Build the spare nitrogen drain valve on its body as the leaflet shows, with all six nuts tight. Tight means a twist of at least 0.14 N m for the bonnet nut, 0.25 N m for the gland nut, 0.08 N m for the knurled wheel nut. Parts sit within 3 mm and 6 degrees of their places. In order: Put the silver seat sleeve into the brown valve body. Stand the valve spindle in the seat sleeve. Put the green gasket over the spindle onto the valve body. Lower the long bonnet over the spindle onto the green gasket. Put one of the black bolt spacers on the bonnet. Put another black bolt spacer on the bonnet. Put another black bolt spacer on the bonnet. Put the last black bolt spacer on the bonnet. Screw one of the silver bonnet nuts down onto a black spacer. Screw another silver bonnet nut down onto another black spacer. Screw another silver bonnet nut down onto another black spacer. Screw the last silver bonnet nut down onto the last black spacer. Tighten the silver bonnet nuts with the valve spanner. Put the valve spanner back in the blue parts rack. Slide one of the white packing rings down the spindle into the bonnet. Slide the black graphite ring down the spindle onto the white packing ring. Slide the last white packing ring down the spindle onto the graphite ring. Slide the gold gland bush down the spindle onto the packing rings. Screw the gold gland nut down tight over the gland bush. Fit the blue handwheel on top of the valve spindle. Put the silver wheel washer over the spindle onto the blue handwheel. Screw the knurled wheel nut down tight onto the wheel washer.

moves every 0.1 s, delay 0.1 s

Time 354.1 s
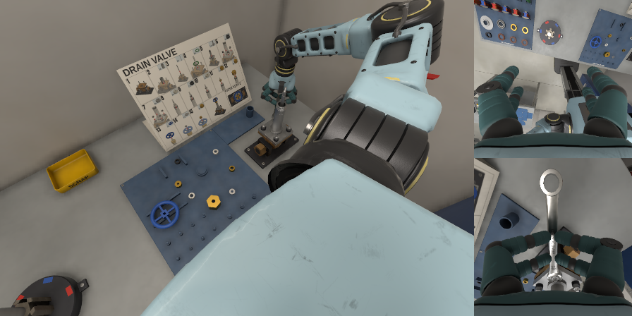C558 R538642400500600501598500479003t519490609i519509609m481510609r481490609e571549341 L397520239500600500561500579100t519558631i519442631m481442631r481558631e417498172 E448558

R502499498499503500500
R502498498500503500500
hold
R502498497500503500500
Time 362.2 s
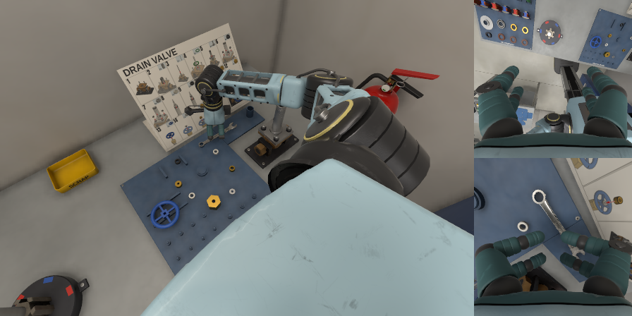C558 R482653375500600501510500600019t519482609i519517609m481518609r481482609e549582341 L397521239500600500561500579100t519558631i519442631m481442631r481558631e417498172 E448558

R494503481499556500500e498514492
R496507483500550500500
R497510486500543500500
R498512489500535500500
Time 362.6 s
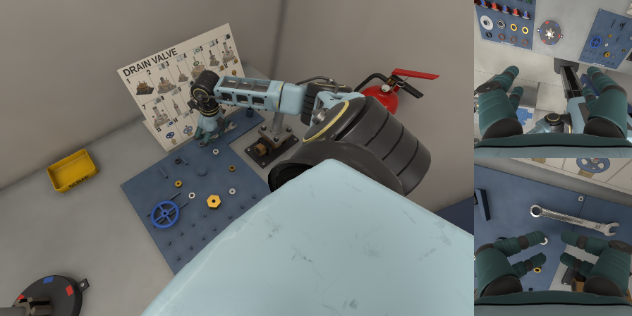C558 R480654369499600500570500571019t519482609i519517609m481518609r481482609e549586338 L397520239500600500561500579100t519558631i519442631m481442631r481558631e417498172 E448558

R499513492500522500500
R500512495500511500500
R501509497
R500506498
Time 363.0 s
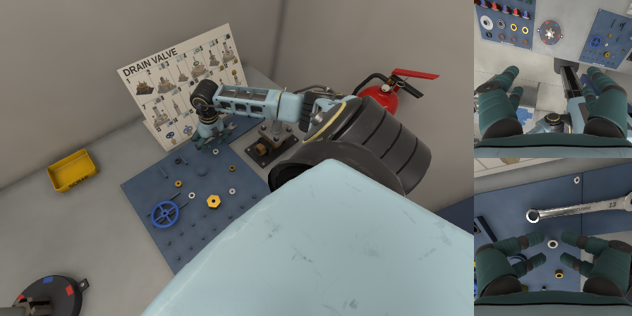C558 R479659366500600500586500551019t519482609i519517609m481518609r481482609e548589337 L397520239500600500561500579100t519558631i519442631m481442631r481558631e417498173 E448558

hold
hold
hold
R501506499r500501500
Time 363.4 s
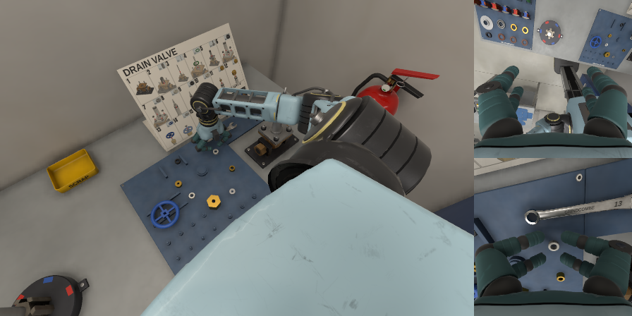C558 R479660366500600500586500550019t519482609i519517609m481518609r481482609e548589336 L397520239500600500561500579100t519558631i519442631m481442631r481558631e417498172 E448558

R501513499
R501516499
R500514499
R501508499
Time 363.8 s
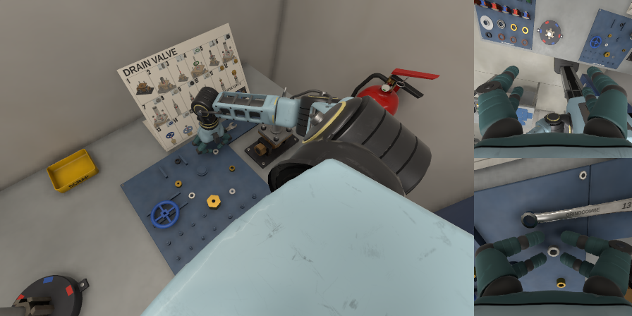C558 R479665366500600500586500550019t519482609i519517609m481518609r481483609e547591335 L397520239500600500561500579100t519558631i519442631m481442631r481558631e417498172 E448558

hold
hold
hold
Rt500505500i500495500m500495500r500505500
hold
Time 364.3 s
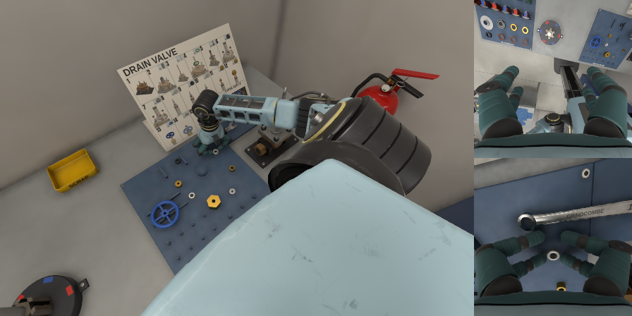C558 R479666366500600500586500551019t519482609i519517609m481518609r481483609e547591335 L397520239500600500561500579100t519558631i519442631m481442631r481558631e417498173 E448558

Rt500505500m500495500
Rt500505500i500495500m500499500r500500501
Rt500505500i500495500m500501500r500499500
Rt500505500i500495500m500501500
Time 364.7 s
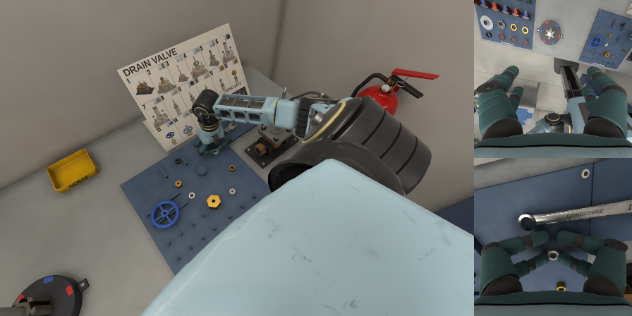C558 R479666366500600500586500551007t519489609i519512609m481514609r481486609e547591335 L397520239500600500561500579100t519558631i519442631m481442631r481558631e417498173 E448558

Rt500505500i500495500
R500500499t500505500i500495500
Rt500500499i500500499m500499499r500501499
Rt500501498i500498498m500496498r500504498
